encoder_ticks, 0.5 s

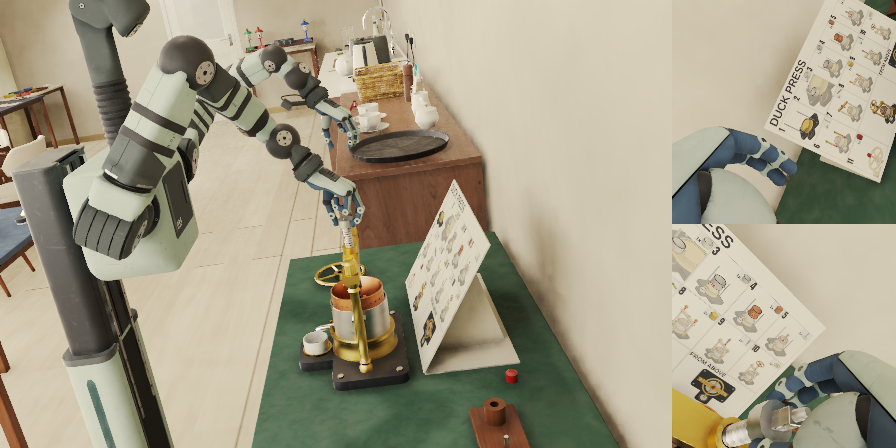R joints 147 -8 55 112 57 -10 38, 454 1 310, 1 0 -100, 96 -28 1, 24, tips 12 21 104, 20 58 105, 4 57 105, -9 36 47. L joints 167 72 36 106 67 -21 -79, 454 372 379, 0 0 -100, -91 42 0, 44, tips 13 -11 105, 20 -67 105, 6 -68 105, -8 -34 56. Torso joints 726. Base. Camera 517 -1233 759, -6 94 -34, 99 1 -15
3720,1959,2675,3324,2696,1931,2481,24,12,21,104,20,58,105,4,57,105,-9,36,47,3951,2867,2454,3254,2805,1810,1145,44,13,-11,105,20,-67,105,6,-68,105,-8,-34,56,726,0,0,2048

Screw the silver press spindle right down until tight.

3720,1951,2676,3319,2700,1924,2489,10,15,44,96,19,46,101,4,45,100,-9,36,47,3952,2869,2453,3255,2806,1810,1145,44,14,-12,105,20,-67,105,6,-68,105,-8,-34,56,727,0,0,2048
